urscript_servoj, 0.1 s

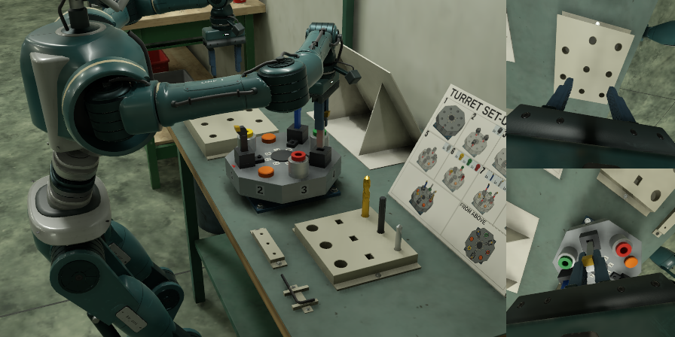R joints 96 20 -94 76 96 -90 102, 533 -83 188, 0 0 -100, -73 -68 0, 13. L joints 93 66 -83 108 94 -99 -48, 425 320 212, 0 0 -100, -100 1 0, 61. Torso joints 408. Base. Camera -49 -1308 798, 28 84 -47, 94 -34 -4
servoj([1.6816, 0.3566, -1.6364, 1.3237, 1.6811, -1.5702, 1.7824]) # right
rq_move(226) # right
servoj([1.6272, 1.1567, -1.4538, 1.8886, 1.6467, -1.7231, -0.8430]) # left
rq_move(114) # left
set_torso([0.408])
set_base([0.000, 0.000, 0.0000])

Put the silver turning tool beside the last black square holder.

servoj([1.6754, 0.3566, -1.6382, 1.3246, 1.6761, -1.5651, 1.7795]) # right
rq_move(255) # right
